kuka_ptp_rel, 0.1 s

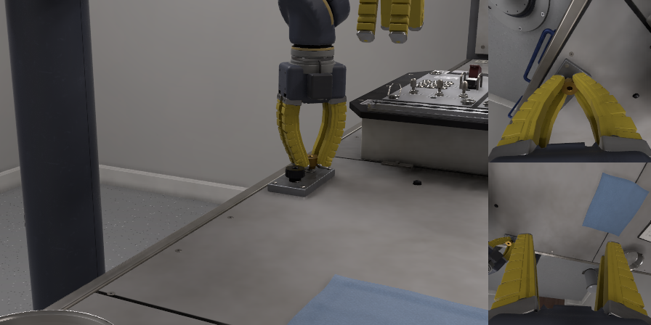R joints 80 64 -76 86 124 -117 72, 591 -529 1030, 0 0 -100, -20 -98 0, 110. L joints 65 -13 -93 68 -144 100 162, 498 -226 805, 0 -1 -100, 94 35 0, 11. Camera 540 -1278 1103, -13 95 -27, 99 13 0

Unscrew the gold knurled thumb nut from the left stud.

L: GRIP(25.9)
